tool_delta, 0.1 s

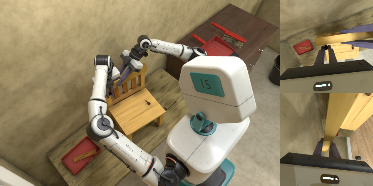R -134 965 745, -56 73 -38, 57 1 -82, 26. L -172 977 669, -1 100 3, 83 0 56, 15. Base. Camera 1321, -1 82 57, 100 1 0

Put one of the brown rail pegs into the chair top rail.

R506503504497500498474 L507499500500501500485 B500500500
